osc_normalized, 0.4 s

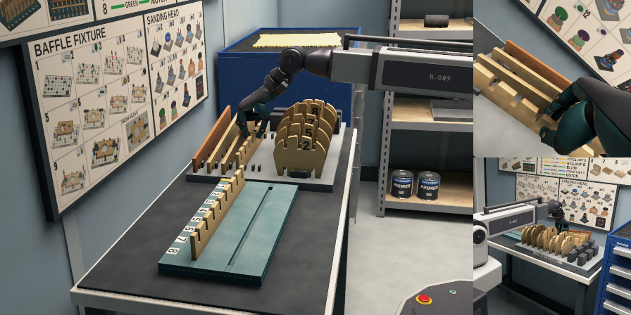R 706 -103 79, -1 0 -100, 99 -11 -1, 18, tips 15 31 122, 24 64 123, 6 64 122, -8 31 78, -18 32 71. Base. Camera 536 1203 518, 15 -92 -36, -99 -15 -4

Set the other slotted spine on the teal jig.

[0.001, -0.002, -0.006, 0.000, 0.000, 0.000, 0.79, -0.001, 0.033, -0.001, 0.000, -0.035, -0.010, 0.000, -0.023, -0.001, 0.000, 0.000, 0.000, 0.000, 0.000, 0.000, 0.000, 0.000, 0.000]
